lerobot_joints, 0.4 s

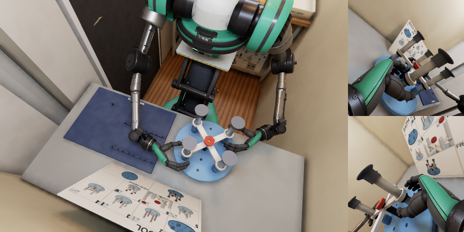R joints 51 9 -57 44 143 -58 -21, 515 110 93, -55 84 -4, 84 55 0, 66, tips 15 7 124, 21 87 125, 4 88 125, -12 89 122, -28 89 109. L joints -28 29 19 104 130 -58 -12, 355 255 95, 9 -100 -3, -100 -9 1, 67, tips 15 -6 125, 20 -89 126, 4 -88 126, -13 -90 122, -28 -94 108. Torso joints 277. Base. Camera 710 135 804, -42 -17 -89, -43 90 2
{"right_j1.pos": 50.6, "right_j2.pos": 8.7, "right_j3.pos": -57.0, "right_j4.pos": 43.6, "right_j5.pos": 142.6, "right_j6.pos": -58.4, "right_j7.pos": -20.9, "right_grip.pos": 69, "right_thumb_x.pos": 14.9, "right_thumb_y.pos": 6.8, "right_thumb_z.pos": 124.2, "right_index_x.pos": 21.2, "right_index_y.pos": 87.5, "right_index_z.pos": 125.3, "right_middle_x.pos": 4.2, "right_middle_y.pos": 87.8, "right_middle_z.pos": 125.4, "right_ring_x.pos": -12.4, "right_ring_y.pos": 89.4, "right_ring_z.pos": 121.7, "right_little_x.pos": -27.6, "right_little_y.pos": 88.7, "right_little_z.pos": 108.8, "left_j1.pos": -27.7, "left_j2.pos": 28.7, "left_j3.pos": 19.4, "left_j4.pos": 104.3, "left_j5.pos": 129.7, "left_j6.pos": -57.8, "left_j7.pos": -12.3, "left_grip.pos": 70, "left_thumb_x.pos": 15.0, "left_thumb_y.pos": -6.1, "left_thumb_z.pos": 125.0, "left_index_x.pos": 20.5, "left_index_y.pos": -88.9, "left_index_z.pos": 125.7, "left_middle_x.pos": 4.4, "left_middle_y.pos": -87.9, "left_middle_z.pos": 125.6, "left_ring_x.pos": -12.6, "left_ring_y.pos": -90.3, "left_ring_z.pos": 121.6, "left_little_x.pos": -28.0, "left_little_y.pos": -93.7, "left_little_z.pos": 107.6, "t1.pos": 277.0, "forward.pos": 0.0, "left.pos": 0.0, "turn_left.pos": 0.0}

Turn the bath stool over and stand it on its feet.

{"right_j1.pos": 50.0, "right_j2.pos": 8.9, "right_j3.pos": -57.2, "right_j4.pos": 45.2, "right_j5.pos": 142.4, "right_j6.pos": -57.1, "right_j7.pos": -20.6, "right_grip.pos": 62, "right_thumb_x.pos": 14.8, "right_thumb_y.pos": 12.4, "right_thumb_z.pos": 124.6, "right_index_x.pos": 21.2, "right_index_y.pos": 84.8, "right_index_z.pos": 125.4, "right_middle_x.pos": 4.2, "right_middle_y.pos": 85.4, "right_middle_z.pos": 125.4, "right_ring_x.pos": -12.5, "right_ring_y.pos": 86.1, "right_ring_z.pos": 121.7, "right_little_x.pos": -27.6, "right_little_y.pos": 87.4, "right_little_z.pos": 109.1, "left_j1.pos": -27.9, "left_j2.pos": 28.4, "left_j3.pos": 18.7, "left_j4.pos": 105.3, "left_j5.pos": 129.2, "left_j6.pos": -56.8, "left_j7.pos": -12.2, "left_grip.pos": 66, "left_thumb_x.pos": 15.0, "left_thumb_y.pos": -8.0, "left_thumb_z.pos": 125.0, "left_index_x.pos": 20.5, "left_index_y.pos": -85.9, "left_index_z.pos": 125.6, "left_middle_x.pos": 4.4, "left_middle_y.pos": -85.4, "left_middle_z.pos": 125.6, "left_ring_x.pos": -12.6, "left_ring_y.pos": -86.0, "left_ring_z.pos": 121.6, "left_little_x.pos": -27.0, "left_little_y.pos": -87.8, "left_little_z.pos": 109.3, "t1.pos": 277.2, "forward.pos": 0.1, "left.pos": -0.2, "turn_left.pos": 0.0}
